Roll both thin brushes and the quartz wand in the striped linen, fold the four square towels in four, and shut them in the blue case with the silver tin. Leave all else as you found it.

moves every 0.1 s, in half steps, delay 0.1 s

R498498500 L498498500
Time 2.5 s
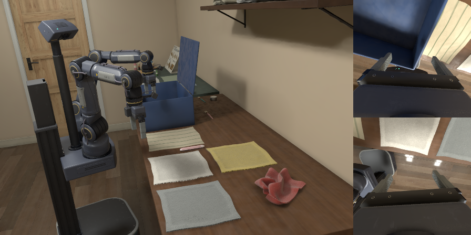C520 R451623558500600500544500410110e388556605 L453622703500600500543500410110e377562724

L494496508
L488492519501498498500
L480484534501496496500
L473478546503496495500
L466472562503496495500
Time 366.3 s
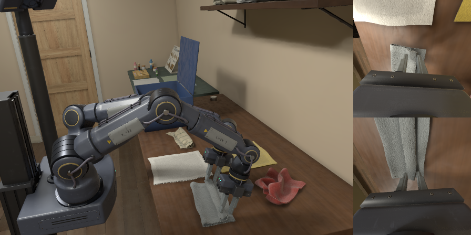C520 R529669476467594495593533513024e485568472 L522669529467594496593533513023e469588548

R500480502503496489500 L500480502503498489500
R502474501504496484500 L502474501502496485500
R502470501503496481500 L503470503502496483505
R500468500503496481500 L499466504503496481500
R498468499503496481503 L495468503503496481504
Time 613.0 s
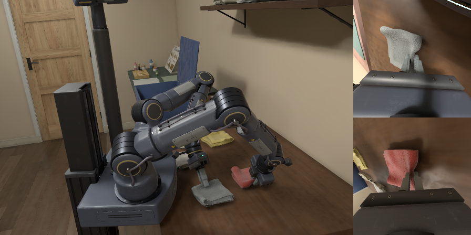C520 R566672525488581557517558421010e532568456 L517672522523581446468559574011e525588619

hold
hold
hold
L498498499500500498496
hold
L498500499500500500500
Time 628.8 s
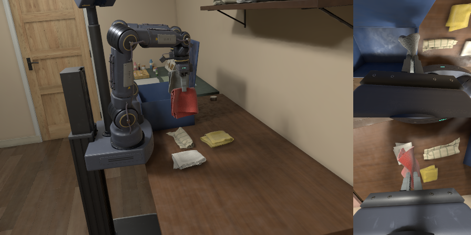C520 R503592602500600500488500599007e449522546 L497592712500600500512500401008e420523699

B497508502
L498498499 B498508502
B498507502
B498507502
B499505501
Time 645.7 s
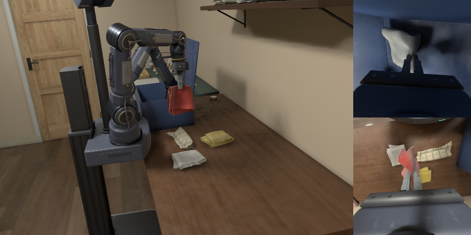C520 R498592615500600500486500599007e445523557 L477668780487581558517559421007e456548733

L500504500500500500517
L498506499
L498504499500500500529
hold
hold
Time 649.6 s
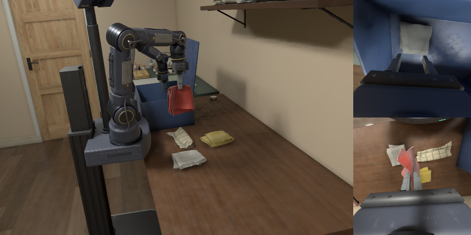C520 R498592615500600500486500599007e446523558 L470639792499600505521505402060e427540736

L495486503493500498500
L496492501
hold
hold
L499500496500496500500
L500504494500492500504
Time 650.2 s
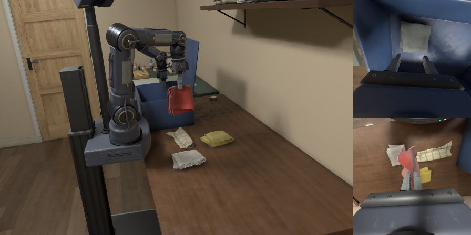C520 R498592615500600500486500599007e446523558 L469637793501600501521500402059e426541738

L502506491500488500500
L503508489500484500500
L507510486500478500500
L506512484500474500506
L508512483500472500500
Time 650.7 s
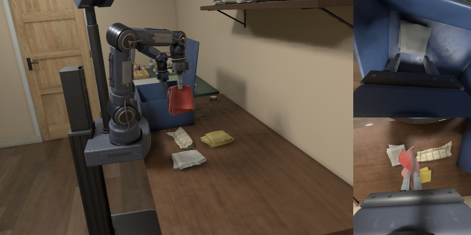C520 R498592615500600500486500599007e446523558 L470639791500600500533500406063e427541738

L508512482500474500497
L506512482500474500500
L506512484500472500500
L508512483500472500500
L508512483500474500500
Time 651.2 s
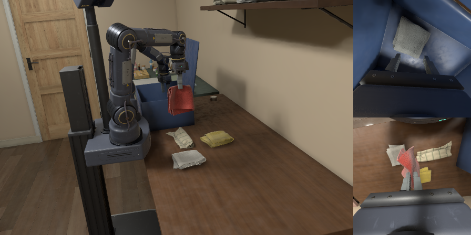C520 R498592615500600500486500599007e446523558 L472643787500600500556500417062e430541737

L506512482500474500500
L506512482500474500500
L508512483500474500505
L508514483500472500503
L508512483500472500500
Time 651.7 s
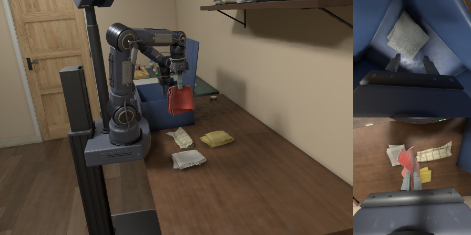C520 R498592615500600500486500599007e446523558 L475647783500600500574500433062e432541736

L506512484500474500500
L508512483500474500500
L506514484500474500500
L506514484500474500500
L504512484500472500500
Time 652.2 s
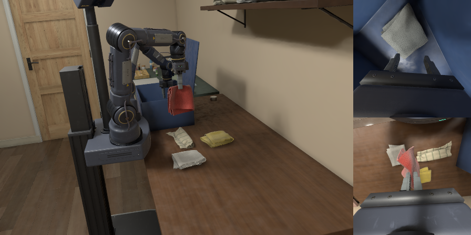C520 R498592615500600500486500599007e446523558 L477651779499600500588500453065e435541736

L504512484500472498500
L504512484500474498500e505504503
L505512486500474500500e505504503
L505514486500474500500
L506514484500474500500
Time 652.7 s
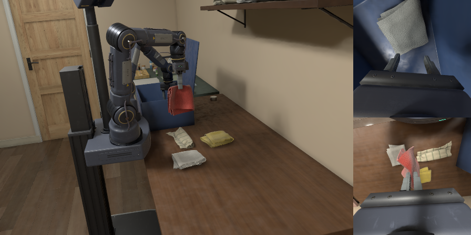C520 R498592615500600500486500599007e446523558 L478654776500600499597500477065e437542736

L504514484500474500500
L504512484502472500500
L505512486500472500500
L505512486500474500500
L505516486500474500500
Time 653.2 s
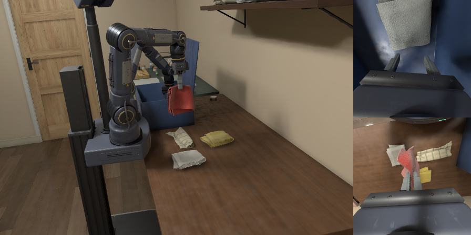C520 R498592615500600500486500599007e446523558 L480658772500600499600500501065e441543736

L504526484500476500500
L503538489500478500500
L502546493500486500500
L500548498
L498540500
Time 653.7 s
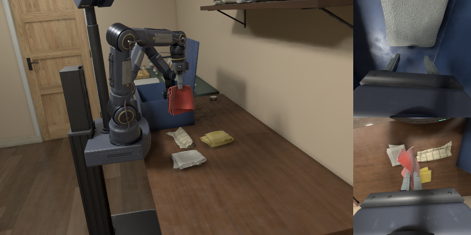C520 R498592615500600500486500599007e446523558 L482667769500600499598501521065e446546737

L498528500
hold
L498502499
hold
hold
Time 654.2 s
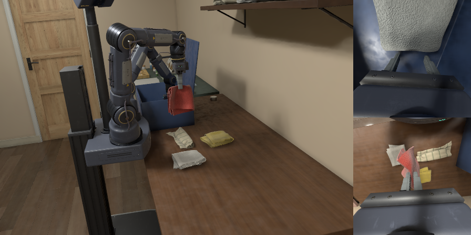C520 R498592615500600500486500599007e446523557 L481673770500600499598500521065e448551739

hold
L498498500
L499498502
L498498507
L496498509502500500500
L494498510
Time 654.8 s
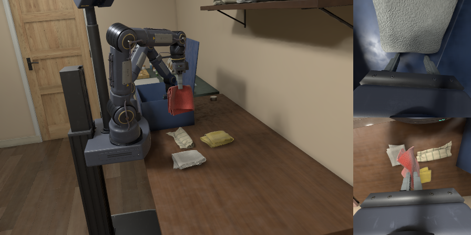C520 R498592615500600500486500599007e446523558 L481674771500600499598500521065e448551740

L497498511
L497498511
L497498511
L496498509
L496498509
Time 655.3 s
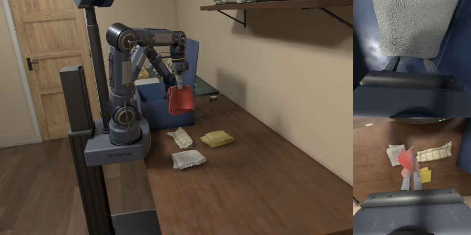C520 R498592615500600500486500599007e446523558 L481674774500600500598500521065e448552741

L497496511
L497496511
L494498510
L494498510
L496498509
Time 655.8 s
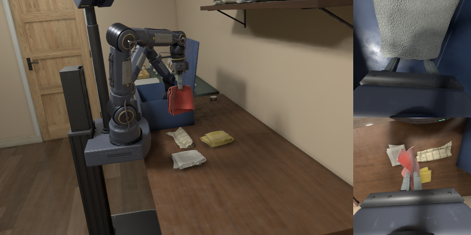C520 R498592615500600500486500599007e446523558 L480673777500600500598500521065e447553742

L497498511
L496498509
L496498509
L497498511
L495498512
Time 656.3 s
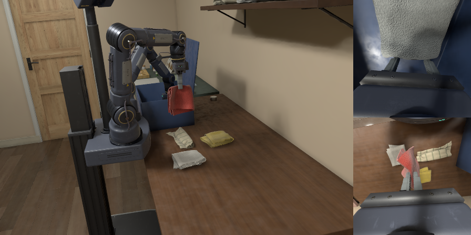C520 R498592615500600500486500599007e446523558 L479673780500600500598500521065e447554743

L496498509
L496498507502500500500
L498498507
L497498505
hold
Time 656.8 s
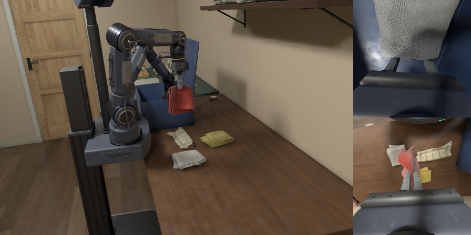C520 R498592615500600500486500599007e446523558 L479674783500600501598500521065e446554744

hold
L499488490
L500478484
L500460485498500500500
L499444490498502500500
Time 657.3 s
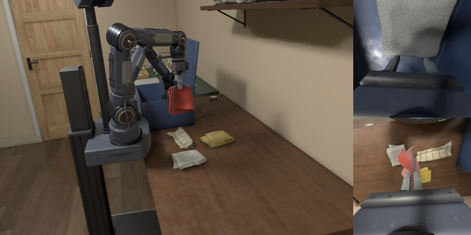C520 R498592615500600500486500599007e446523558 L479671781500600500598500521065e446553743

L497428497500504498500
L496420499500510500500
L493440504500518500500e472474487
L493462506500528500503
L490476511500532500500
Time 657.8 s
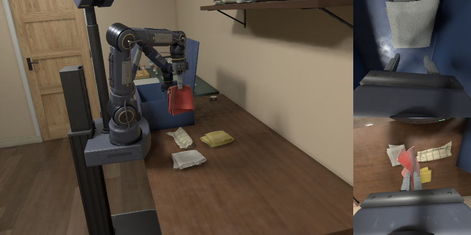C520 R498592614500600500486500599007e446522558 L478654781500600500599500511065e440544737

L492478508500532500500
L490476511500532500495
L492476508500532500500
L490478509500532500500
L490478509500532500500
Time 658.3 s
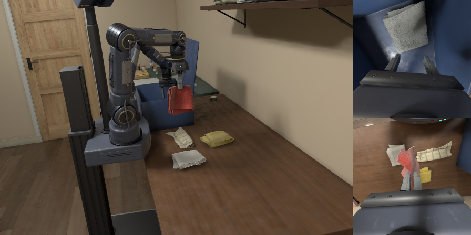C520 R498592615500600500486500599007e446522558 L476649784500600500598500482064e436542737

L492476510500532500500
L492476508500532500500
L492476508500532500500
L490476509500532500497
L490478509500532500500
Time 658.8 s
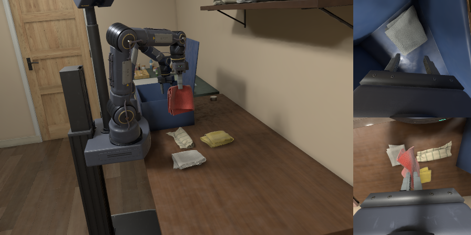C520 R498592615500600500486500599007e446522558 L474643787500600500589500454064e433541737

L492478508500532500500
L492478508500530500507
L490476511500532500505
L490472509500532500500
L490470509502532500505
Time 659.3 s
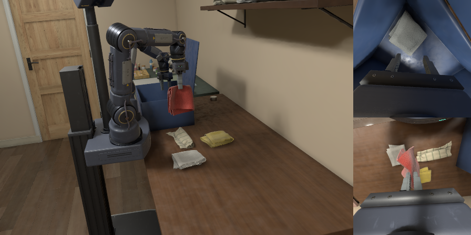C520 R498592615500600500486500599007e446522558 L472638790500600499572500430060e430541737

L491466506500532500500
L491462506500532500500
L492460508500532500500
L489460507500532500495
L491460506500532500500
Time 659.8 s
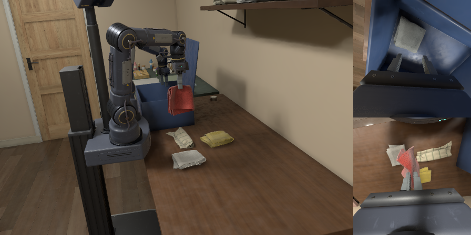C520 R498592615500600500486500599007e446522558 L470628793500600500548500412051e428539735

L491462506500530500500
L491466506500526500500
L493472504500522500497
L495478503500518500500
L494484501500512500500
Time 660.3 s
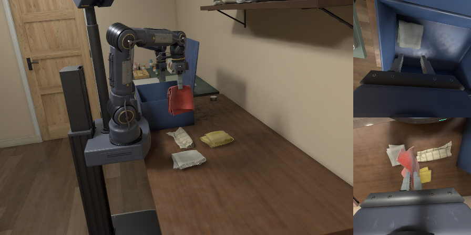C520 R498592615500600500486500599007e446522558 L469620795500600499525500403048e426537734

hold
L498496499502502500500
hold
hold
hold
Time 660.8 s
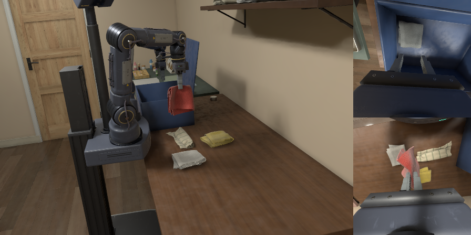C520 R498592615500600500486500599007e446522558 L468619795500600500521500402048e425537734

hold
B499500500
B498500501
hold
R497498497500500500497 B498500502
R500500498 B497500503
B496500503
